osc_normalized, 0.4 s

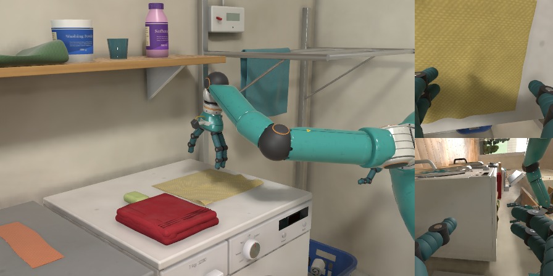R 318 -69 842, 8 99 -13, 1 13 99, 69, tips 0 -44 145, 12 43 147, -12 43 147. L 590 451 947, 18 3 -98, 98 0 18, 115, tips 0 67 146, 12 -65 147, -12 -65 147. Camera -362 1394 1317, 69 -69 -23, -71 -71 0

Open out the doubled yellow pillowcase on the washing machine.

[0.000, 0.000, 0.000, 0.000, 0.000, 0.000, -0.10, 0.000, 0.000, 0.000, 0.000, 0.000, 0.000, 0.000, 0.000, 0.000, 0.361, -0.009, -0.214, -0.021, 0.115, 0.000, -0.40, 0.000, -0.043, 0.003, 0.000, 0.084, 0.002, 0.000, 0.084, 0.002]
